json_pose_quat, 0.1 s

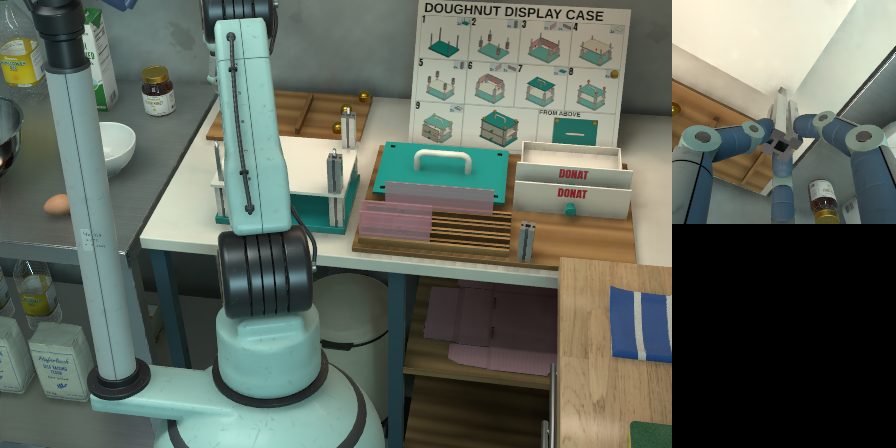R 556 199 207, 1 0 -100, 0 100 0, 19, tips 0 -15 144, 16 8 145, -17 8 145. Base. Camera -945 -283 1088, 77 15 -61, 17 -99 -3
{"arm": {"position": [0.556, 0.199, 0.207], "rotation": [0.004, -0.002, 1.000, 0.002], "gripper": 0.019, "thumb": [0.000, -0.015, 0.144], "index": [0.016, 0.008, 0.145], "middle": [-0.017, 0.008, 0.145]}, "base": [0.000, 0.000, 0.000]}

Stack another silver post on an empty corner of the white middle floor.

{"arm": {"position": [0.556, 0.199, 0.193], "gripper": 0.004, "thumb": [0.000, -0.007, 0.140], "index": [-0.010, 0.000, 0.130], "middle": [0.009, 0.001, 0.130]}}
